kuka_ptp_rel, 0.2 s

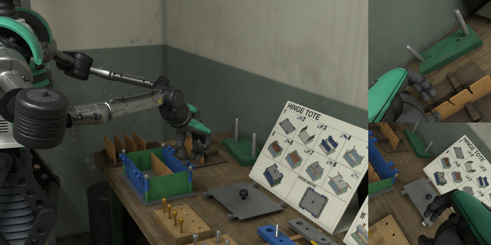R joints 52 69 -62 111 74 -50 3, 467 -227 202, 0 0 -100, 80 60 0, 31, tips 15 24 124, 24 70 125, 6 70 125, -10 40 66, -22 39 60. L joints 48 47 -62 82 32 -54 55, 590 290 97, 5 1 -100, -98 -21 -5, 26, tips 14 -26 124, 24 -67 125, 6 -67 125, -10 -40 66, -21 -39 60. Torso joints 418. Base. Camera 208 -1320 664, 21 93 -31, 98 -22 0

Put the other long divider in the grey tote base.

R: PTP_REL {A1 -0.01, A2 0.04, A3 0.00, A4 0.05, A5 0.00, A6 0.02, A7 0.02}
R: GRIP(31.2)
L: PTP_REL {A1 -0.02, A2 0.03, A3 0.01, A4 0.06, A5 -0.02, A6 -0.02, A7 0.03}
L: GRIP(26.1)
